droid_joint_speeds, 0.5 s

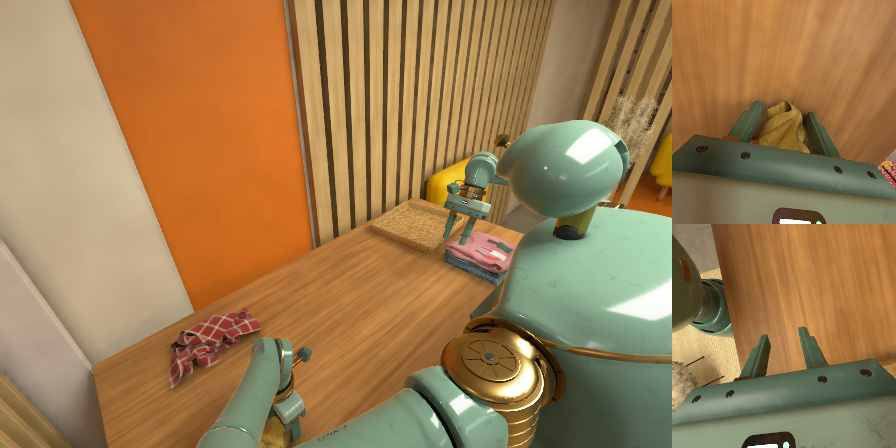R joints 65 69 -37 127 -109 108 -69, 403 -236 970, 0 46 -89, 100 0 0, 40. L joints 96 75 -108 116 -127 81 -69, 419 373 773, 0 0 -100, -100 0 0, 60. Torso joints 231. Base. Camera 37 504 1477, 67 -55 -50, -66 -75 -6

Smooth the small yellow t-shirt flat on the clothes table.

[0.00, 0.00, 0.00, 0.00, 0.00, 0.00, 0.00, 0.63, 0.00, 0.00, 0.00, 0.01, 0.00, 0.00, 0.00, 0.63, 0.000, 0.000, 0.000, 0.000]
